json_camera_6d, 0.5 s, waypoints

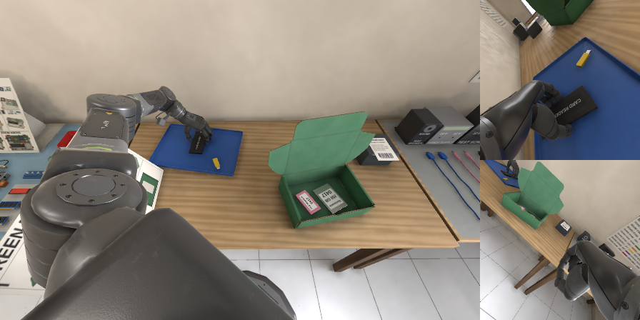R 601 299 304, -3 45 89, -19 -88 44, 0, tips 16 41 106, 19 50 107, 7 45 63, -10 43 56, -22 41 51. L -184 -89 862, 1 62 78, -99 -7 8, 58, tips 15 -11 125, 21 -84 126, 4 -83 125, -12 -81 122, -27 -81 109. Base. Head 39 50. Camera 1413, -1 -63 -78
{"right": {"position": [0.601, 0.299, 0.304], "rotation": [-0.982, 0.156, -0.108, -0.188, -0.878, 0.441], "gripper": 0.000, "thumb": [0.016, 0.041, 0.106], "index": [0.019, 0.050, 0.107], "middle": [0.007, 0.045, 0.063], "ring": [-0.010, 0.043, 0.056], "little": [-0.022, 0.041, 0.051]}, "left": {"position": [-0.184, -0.089, 0.862], "rotation": [-0.105, 0.778, -0.620, -0.994, -0.075, 0.075], "gripper": 0.058, "thumb": [0.015, -0.011, 0.125], "index": [0.021, -0.084, 0.126], "middle": [0.004, -0.083, 0.125], "ring": [-0.012, -0.081, 0.122], "little": [-0.027, -0.081, 0.109]}, "base": [0.000, 0.000, 0.000], "head": [0.684, 0.881]}

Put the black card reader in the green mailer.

{"right": {"position": [0.601, 0.299, 0.304], "rotation": [-0.982, 0.156, -0.108, -0.188, -0.878, 0.441], "gripper": 0.000, "thumb": [0.020, 0.058, 0.094], "index": [0.023, 0.034, 0.096], "middle": [0.007, 0.045, 0.062], "ring": [-0.010, 0.043, 0.056], "little": [-0.022, 0.041, 0.051]}, "left": {"position": [-0.185, -0.088, 0.863], "rotation": [-0.106, 0.776, -0.621, -0.994, -0.079, 0.071], "gripper": 0.055, "thumb": [0.015, -0.010, 0.125], "index": [0.021, -0.077, 0.126], "middle": [0.004, -0.082, 0.125], "ring": [-0.012, -0.082, 0.122], "little": [-0.027, -0.072, 0.109]}, "base": [0.000, 0.000, 0.000], "head": [0.683, 0.881]}
